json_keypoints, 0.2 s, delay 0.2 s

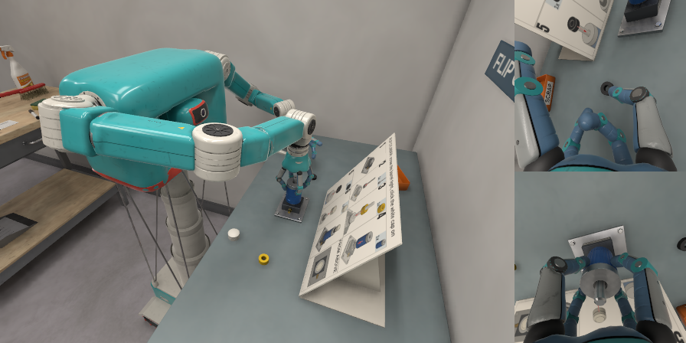R 424 80 953, 1 0 -100, 81 58 1, 44, tips 0 -29 123, 29 0 123, 0 29 123, -29 0 123. L 402 296 927, 65 -42 -64, -53 -85 1, 36, tips 0 25 123, 98 0 106, 0 -25 124, 17 0 79. Base. Camera 611 -556 1481, -36 73 -58, 90 44 0
{"right": {"points": [423.3, 80.2, 1073.0, 398.4, 61.9, 952.7, 450.5, 99.0, 953.3], "thumb": [0.0, -28.5, 122.7], "index": [28.6, 0.0, 123.2], "middle": [0.0, 28.8, 123.5], "ring": [-28.7, 0.0, 122.9]}, "left": {"points": [323.8, 345.8, 1003.5, 386.9, 271.9, 927.6, 416.7, 319.6, 926.8], "thumb": [0.0, 24.7, 123.2], "index": [98.4, 0.0, 106.1], "middle": [0.0, -25.0, 123.7], "ring": [17.2, 0.0, 79.1]}, "base": [0.0, 0.0, 0.000]}

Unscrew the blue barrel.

{"right": {"points": [424.4, 79.9, 1074.8, 410.1, 61.0, 954.6, 440.2, 100.0, 955.0], "thumb": [0.0, -15.8, 118.4], "index": [9.9, 0.0, 116.0], "middle": [0.0, 9.1, 116.2], "ring": [-10.8, 0.0, 115.9]}, "left": {"points": [324.0, 345.8, 1003.4, 387.1, 271.9, 927.5, 416.9, 319.7, 926.7], "index": [98.3, 0.0, 105.8], "middle": [0.0, -25.1, 123.6], "ring": [17.1, 0.0, 79.7]}, "base": [0.2, 0.0, 0.000]}
